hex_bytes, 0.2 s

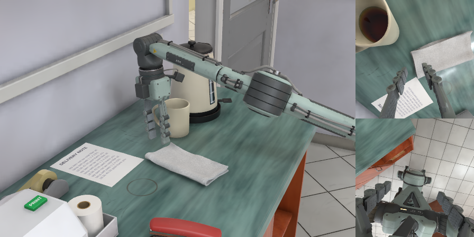R 610 355 1165, 0 100 0, 95 0 30, 116. L -58 556 1061, 7 99 -7, 68 -10 -72, 43. Camera 614, 0 43 90, 100 1 0

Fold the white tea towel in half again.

8008008008008008000008008008007FA7FF80FA1A
